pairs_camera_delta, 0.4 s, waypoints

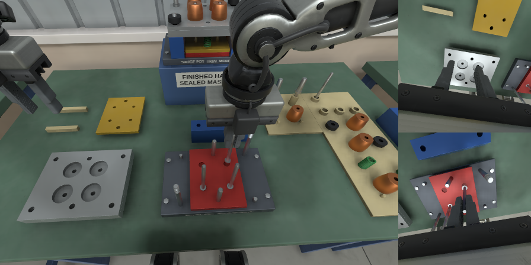R 66 17 366, 0 62 79, 100 -4 3, 7. L -300 -50 350, 0 62 79, 100 0 0, 39. Base. Head 0 52. Camera 418, 0 -62 -79

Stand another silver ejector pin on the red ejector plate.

R: position x=+0 y=+4 z=+6 rotation rx=+0.1 ry=+0.0 rz=+0.0 grip=-7 | L: position x=+0 y=+0 z=+0 | base forward=+0 left=+0 turn_left=+0.0 | head pan=-0.1 tilt=+0.0
